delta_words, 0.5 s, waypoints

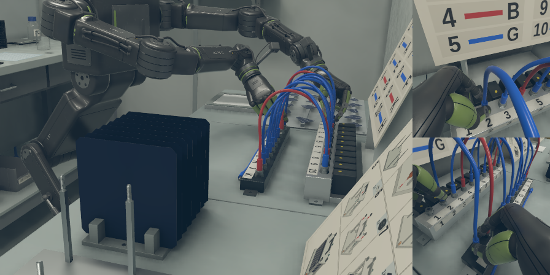R 218 333 1232, 55 83 -6, -3 -6 -100, 0, tips 16 37 124, 21 57 127, 7 45 63, -10 43 56, -22 42 51. L 337 308 1159, -19 80 -56, -94 1 34, 0, tips 16 -38 123, 16 -58 125, 7 -45 63, -10 -43 56, -22 -41 51. Base. Camera 391, 1 31 95, 100 -2 0

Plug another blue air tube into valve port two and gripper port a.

R left 28 up 17 away 2 ccw 1 open 10t499493500i494509499m500498505r500498505l501497504 L right 7 up 13 away 25 tipaway 2 tipright 1 open 6t500504500i499496500m500500502r500500501l500500500 B500500500
